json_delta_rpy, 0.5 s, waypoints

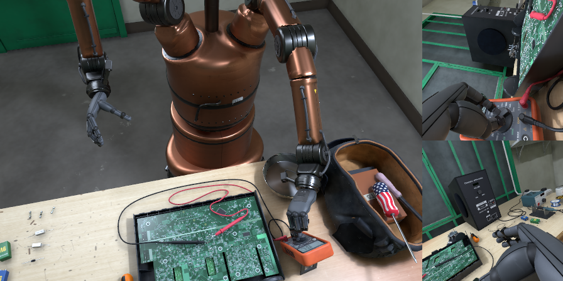R 428 -364 181, 72 59 -37, 63 -78 -1, 81, tips 13 -10 103, 18 89 104, 3 89 105, -11 90 102. L 776 52 69, 72 -4 -69, -47 70 -54, 0, tips 13 -33 104, 14 -47 105, 5 -38 53, -8 -36 47. Camera 1043 -228 895, -59 12 -80, 21 98 0

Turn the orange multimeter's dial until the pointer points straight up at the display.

{"right": {"position": {"x": 0.4, "y": -0.2, "z": -0.3}}, "left": {"position": {"x": -0.1, "y": -1.2, "z": -1.6}, "rotation": {"roll": 18.3, "pitch": 1.5, "yaw": -11.0}, "thumb": {"thumb_x": 3.1, "thumb_y": -18.1, "thumb_z": -7.9}, "index": {"index_x": 3.7, "index_y": 18.4, "index_z": -8.9}, "middle": {"middle_x": -0.1, "middle_y": 0.9, "middle_z": 0.4}, "ring": {"ring_x": 0.0, "ring_y": 0.7, "ring_z": 0.0}}}
